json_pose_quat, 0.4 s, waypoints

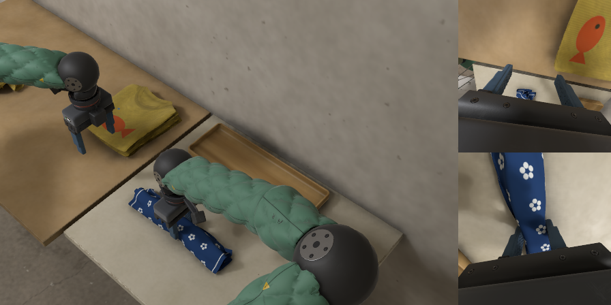R 638 46 21, 0 0 -100, -100 -1 0, 40. L 636 331 123, 0 -1 -100, 100 2 -1, 80. Camera 148 -572 1156, 48 46 -75, 68 -74 -1
{"right": {"position": [0.638, 0.046, 0.021], "rotation": [0.002, 0.712, -0.702, -0.001], "gripper": 0.040}, "left": {"position": [0.636, 0.331, 0.123], "rotation": [0.000, 0.701, 0.713, -0.004], "gripper": 0.080}}

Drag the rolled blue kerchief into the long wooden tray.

{"right": {"position": [0.640, 0.046, 0.031], "gripper": 0.030}, "left": {"rotation": [0.000, 0.702, 0.712, -0.004]}}
